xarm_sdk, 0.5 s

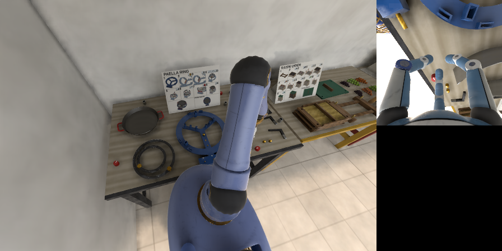R 341 -288 87, 0 1 -100, 66 -75 0, 29, tips 0 -23 147, 20 12 147, -20 11 146. Base. Camera 11 132 807, 57 -15 -81, -25 -97 0
arm.set_servo_cartesian([341.4, -288.5, 87.0, -179.9, -0.4, 41.6])
arm.set_gripper_position(176)
arm.move_thumb(0.0, -22.7, 146.7)
arm.move_index(19.6, 11.7, 146.9)
arm.move_middle(-19.6, 11.3, 146.3)
base.move(0.0, 0.0, 0.0)

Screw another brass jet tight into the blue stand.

arm.set_servo_cartesian([322.7, -420.6, 71.6, -179.6, -0.1, 80.6])
arm.move_thumb(0.0, -22.7, 146.6)
arm.move_index(19.7, 11.8, 146.9)
arm.move_middle(-19.7, 11.4, 146.2)
